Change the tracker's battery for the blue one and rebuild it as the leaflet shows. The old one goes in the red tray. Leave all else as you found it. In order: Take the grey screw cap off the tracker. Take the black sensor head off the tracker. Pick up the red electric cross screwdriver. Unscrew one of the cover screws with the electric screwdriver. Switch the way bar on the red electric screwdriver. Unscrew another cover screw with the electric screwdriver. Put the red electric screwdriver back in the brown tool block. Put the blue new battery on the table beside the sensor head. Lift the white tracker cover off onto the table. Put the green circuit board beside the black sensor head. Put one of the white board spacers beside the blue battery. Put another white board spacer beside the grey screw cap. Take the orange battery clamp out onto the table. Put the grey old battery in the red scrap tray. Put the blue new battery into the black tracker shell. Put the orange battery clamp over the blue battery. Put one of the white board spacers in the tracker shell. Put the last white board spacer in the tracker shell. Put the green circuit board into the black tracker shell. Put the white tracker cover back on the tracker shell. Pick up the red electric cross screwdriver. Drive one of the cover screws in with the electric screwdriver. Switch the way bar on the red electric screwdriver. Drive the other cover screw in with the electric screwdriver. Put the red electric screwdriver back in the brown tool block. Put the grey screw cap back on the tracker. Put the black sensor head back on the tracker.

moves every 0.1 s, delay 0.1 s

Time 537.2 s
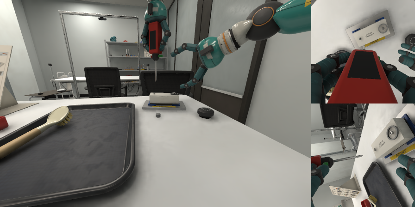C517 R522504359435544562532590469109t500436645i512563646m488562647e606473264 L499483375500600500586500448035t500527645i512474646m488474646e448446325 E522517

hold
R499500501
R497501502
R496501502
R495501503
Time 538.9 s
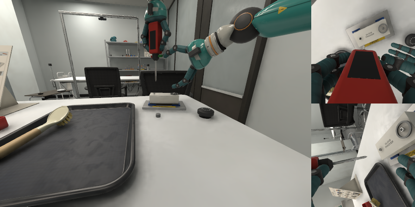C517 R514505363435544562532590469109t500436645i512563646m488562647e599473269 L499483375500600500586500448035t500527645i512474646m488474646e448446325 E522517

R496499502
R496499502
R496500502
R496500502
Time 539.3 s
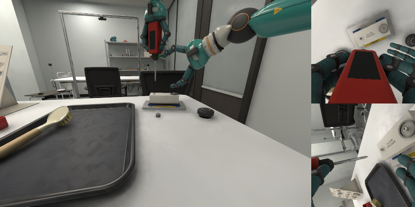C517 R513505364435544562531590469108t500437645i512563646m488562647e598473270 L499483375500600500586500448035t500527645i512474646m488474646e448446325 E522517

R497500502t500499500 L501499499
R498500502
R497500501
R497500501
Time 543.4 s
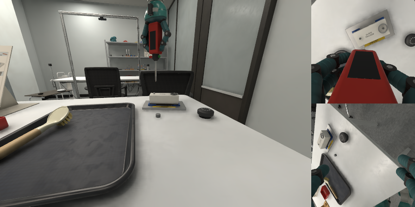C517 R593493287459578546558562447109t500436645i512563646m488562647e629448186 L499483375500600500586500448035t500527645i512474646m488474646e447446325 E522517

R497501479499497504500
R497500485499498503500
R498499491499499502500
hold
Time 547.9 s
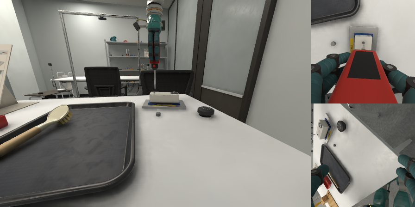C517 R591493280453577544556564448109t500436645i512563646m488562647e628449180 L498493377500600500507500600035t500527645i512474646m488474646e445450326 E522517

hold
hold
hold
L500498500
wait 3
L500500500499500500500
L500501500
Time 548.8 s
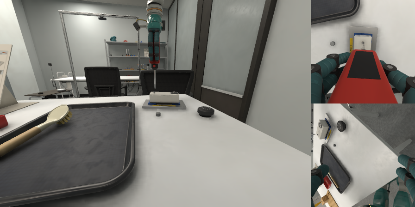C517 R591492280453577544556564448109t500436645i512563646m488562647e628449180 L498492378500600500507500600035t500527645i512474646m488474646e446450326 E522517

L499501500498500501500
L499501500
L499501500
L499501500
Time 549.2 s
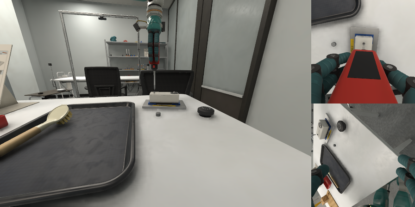C517 R591493280453577544556564448109t500436645i512563646m488562647e628449180 L498493378499600498507502600035t500527645i512474646m488474646e447450326 E522517

hold
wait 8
L500498500
hold
L500498499
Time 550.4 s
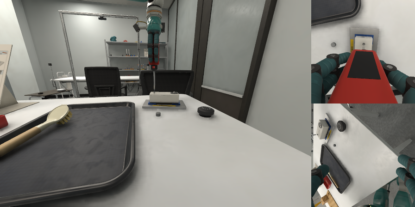C517 R591493280453577544556564448109t500436645i512563646m488562647e628449180 L497493378499600498507502600035t500527645i512474646m488474646e447450326 E522517

hold
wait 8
L500499500t500471487i500523492m500523492
L500500500
L500501500
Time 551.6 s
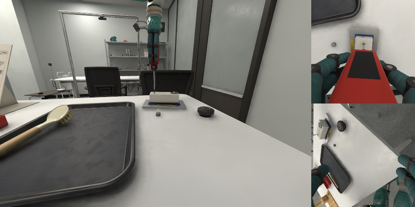C517 R591492280453577544556564448109t500436645i512563646m488562647e628449180 L497494378499600498507502600035t500527645i512474646m488474646e447450326 E522517

L500501500
L500501500
hold
L500501500
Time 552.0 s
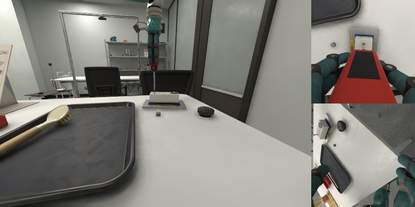C517 R591493280453577544556564448109t500436645i512563646m488562647e628449180 L498494378499600498507502600035t500527645i512474646m488474646e447451327 E522517

hold
L500501499
L500501499
L500501500
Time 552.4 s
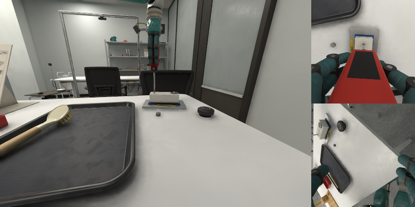C517 R591492280453577544556564448109t500436645i512563646m488562647e628449180 L498495378499600498507502600035t500527645i512474646m488474646e446451327 E522517

L500501500
hold
L500502500
L500501500
hold
L500499500
hold
hold
hold
hold
L500500500
hold
hold
hold
hold
hold
L500501500
hold
L500500500
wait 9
L500499500
L500498500
L500497500
L500496500
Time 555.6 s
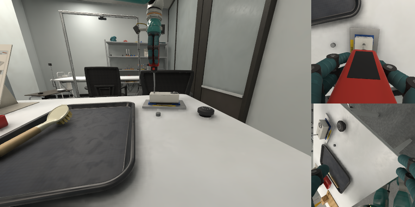C517 R591493280453577544556564448109t500436645i512563646m488562647e628449180 L497495378499600498507502600035t500527645i512474646m488474646e446451327 E522517

hold
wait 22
L500498500
hold
hold
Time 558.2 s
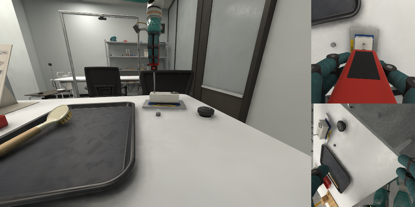C517 R591492280453577544556564448109t500436645i512563646m488562647e628449180 L497494378499600498507502600035t500527645i512474646m488474646e447451327 E522517

L500499500
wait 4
L502499502499500501500
hold
L502499501499500501500
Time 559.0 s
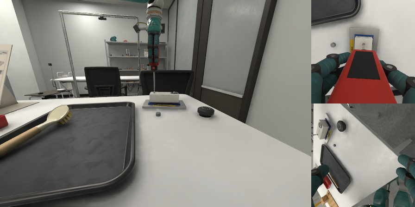C517 R591492280453577544556564447109t500436645i512563646m488562647e628449180 L498494378498600497507503600035t500527645i512474646m488474646e449451326 E522517

L500499501499500501500
hold
hold
hold
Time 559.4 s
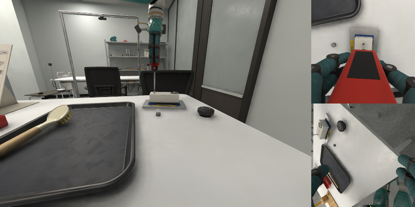C517 R591492280453577544556564448109t500436645i512563646m488562647e628449180 L498495379497600496507504600035t500527645i512474646m488474646e451451326 E522517

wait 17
L501500500
L501501500
L500501500
L500501500
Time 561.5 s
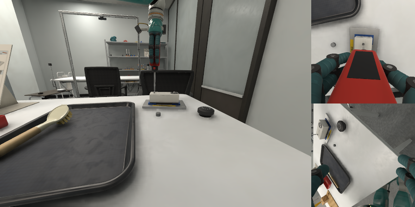C517 R591492280453577544556564448109t500436645i512563646m488562647e628449180 L498495379498600496507504600035t500527645i512474646m488474646e451451326 E522517

hold
L500501499
hold
L500499501
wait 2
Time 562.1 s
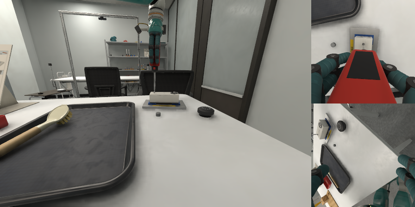C517 R591493280453577544556564448109t500436645i512563646m488562647e628449180 L498495379497600496507504600035t500527645i512474646m488474646e451451326 E522517

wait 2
L500500500
L500502500
L500503500
L500503500
hold
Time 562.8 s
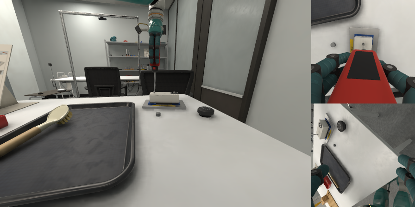C517 R591492280453577544556564448109t500436645i512563646m488562647e628449180 L498495379498600496507504600035t500526645i512474646m488474646e451451327 E522517

hold
L500504500
hold
L499504501
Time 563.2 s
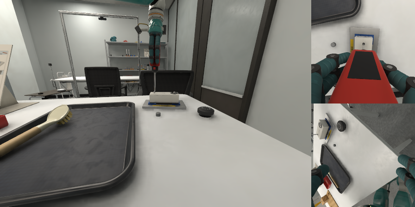C517 R591493280453577544556564448109t500436645i512563646m488562647e628449181 L499495379498600496507504600035t500526645i512474646m488474646e451451327 E522517

hold
hold
hold
hold
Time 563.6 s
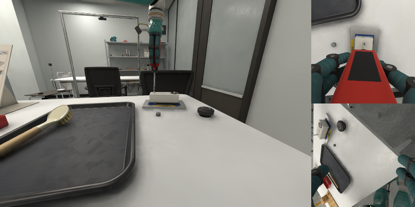C517 R591493280453577544556564448109t500436645i512563646m488562647e628449181 L498495379498600496507504600035t500526645i512474646m488474646e451451327 E522517

L500504501
hold
hold
L500499500
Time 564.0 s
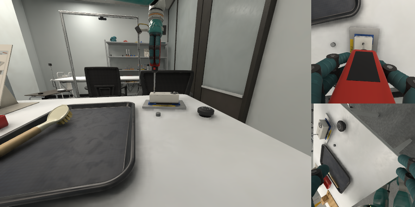C517 R591493280453577544556564448109t500436645i512563646m488562647e628449181 L499495379498600497507504600035t500527645i512474646m488474646e451451327 E522517

hold
hold
L500499500
hold
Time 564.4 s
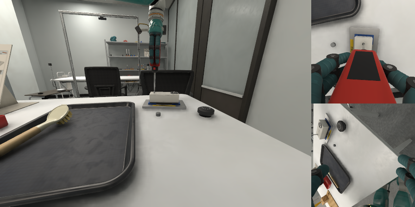C517 R591492280453577544556564448109t500436645i512563646m488562647e628449180 L499495379497600496507504600035t500527645i512474646m488474646e451451326 E522517

L500500500
L500503500
L500505500
L500506500
hold
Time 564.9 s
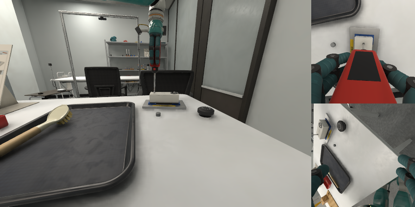C517 R591492280453577544556564448109t500436645i512563646m488562647e628449180 L499496379498600496507504600035t500526645i512474646m488474646e451452327 E522517

hold
L499506501
hold
hold
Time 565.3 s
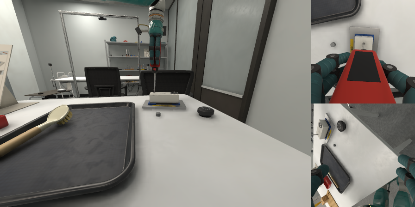C517 R591493280453577544556564448109t500436645i512563646m488562647e628449181 L499496379498600496507504600035t500526645i512474646m488474646e451452327 E522517

L499506501
hold
L498507501
hold
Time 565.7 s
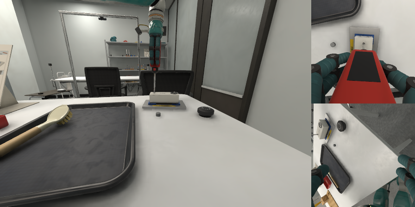C517 R591493280453577544556564448109t500436645i512563646m488562647e628449181 L499496379498600496507504600035t500526644i512474646m488474646e450452327 E522517

hold
hold
hold
hold
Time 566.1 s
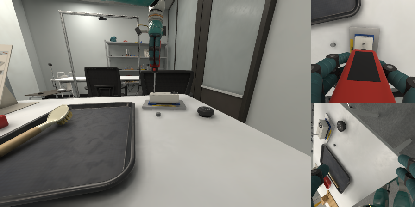C517 R591493280453577544556564448109t500436645i512563646m488562647e628449181 L499496379498600496507504600035t500526644i512474646m488474646e450452327 E522517

L499507500
hold
hold
hold
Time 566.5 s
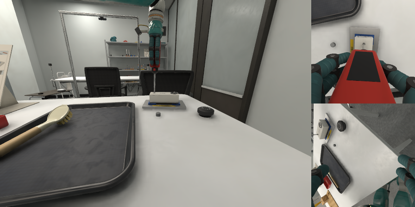C517 R591492280453577544556564448109t500436645i512563646m488562647e628449181 L499496379498600497507504600035t500526644i512474646m488474646e450452327 E522517

hold
L498507501
hold
hold
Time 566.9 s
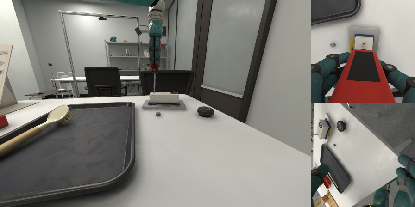C517 R591492280453577544556564448109t500436645i512563646m488562647e628449181 L498496379498600497507503600035t500526644i512474646m488474646e450452327 E522517

L499507501
hold
hold
hold
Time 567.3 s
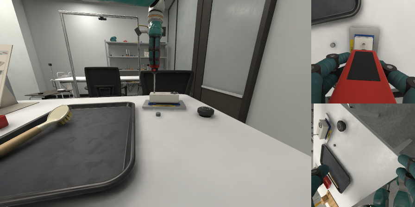C517 R591492280453577544556564448109t500436645i512563646m488562647e628449181 L498497379498600496506504600035t500526644i512474646m488474646e450452327 E522517

hold
L500507501
hold
L499508500
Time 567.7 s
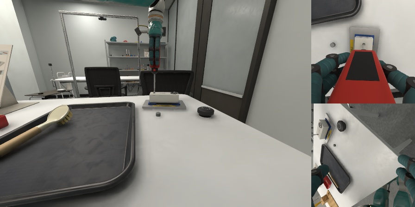C517 R591492280453577544556564448109t500436645i512563646m488562647e628449181 L498496379498600497506503600035t500526644i512474646m488474646e450452327 E522517

hold
hold
L499509501
hold
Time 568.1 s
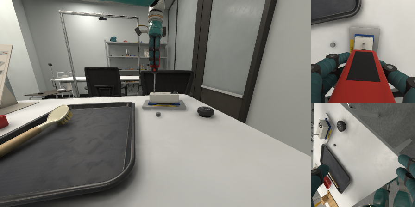C517 R591492280453577544556564448109t500436645i512563646m488562647e628449181 L498497378498600497506503600035t500527644i512474646m488474646e449452327 E522517

hold
hold
hold
L499508501
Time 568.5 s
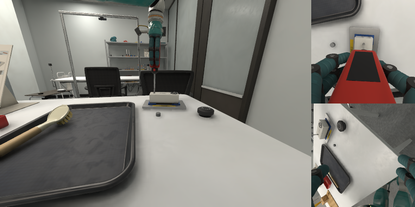C517 R591493280453577544556564448109t500436645i512563646m488562647e628449181 L498497379498600497506503600035t500527644i512474646m488474646e449452327 E522517

L499508501
hold
hold
hold
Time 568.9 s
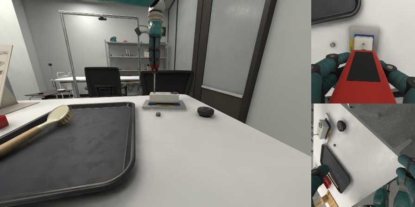C517 R591492280453577544556564448109t500436645i512563646m488562647e628449181 L498497379498600497506503600035t500527644i512474646m488474646e450452327 E522517

hold
hold
hold
hold
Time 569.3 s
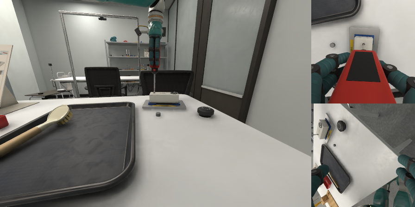C517 R591492280453577544556564448109t500436645i512563646m488562647e628449181 L498497379498600497506503600035t500526644i512474646m488474646e449452327 E522517

hold
L499508501
hold
hold
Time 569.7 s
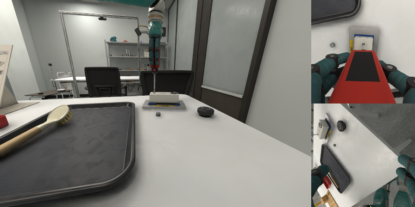C517 R591492280453577544556564448109t500436645i512563646m488562647e628449181 L498497379498600497506503600035t500526644i512474646m488474646e450452327 E522517

hold
hold
hold
hold
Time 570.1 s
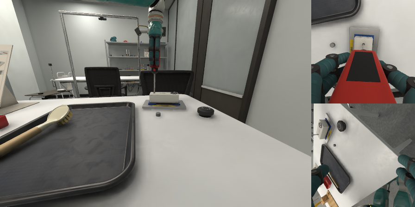C517 R591492280453577544556564448109t500436645i512563646m488562647e628449181 L498497379498600497506503600035t500526644i512474646m488474646e450452327 E522517

hold
hold
hold
L499507500
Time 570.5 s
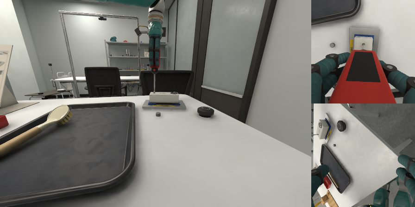C517 R591492280453577544556564448109t500436645i512563646m488562647e628449181 L498497379498600497506503600035t500526644i512474646m488474646e450452327 E522517

hold
L499507500
L499506501
hold
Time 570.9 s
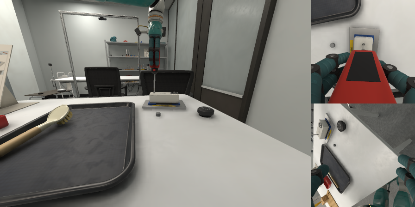C517 R591492280453577544556564448109t500436645i512563646m488562647e628449181 L498497379498600497506503600036t500527644i512474646m488474646e449452327 E522517

L500507500
hold
hold
hold
